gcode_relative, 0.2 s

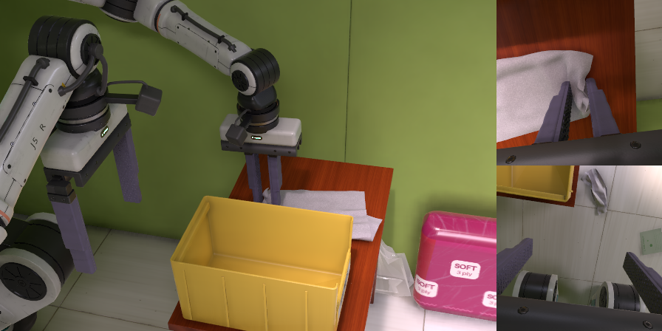R 371 32 553, 0 0 -100, 0 -100 0, 128. L 496 339 370, 3 0 -100, -100 0 -3, 22. Camera 752 -518 1107, -26 76 -59, 96 28 -6

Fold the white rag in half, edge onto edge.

T2 G91 G1 X-0.6 Y0.2 Z3.5
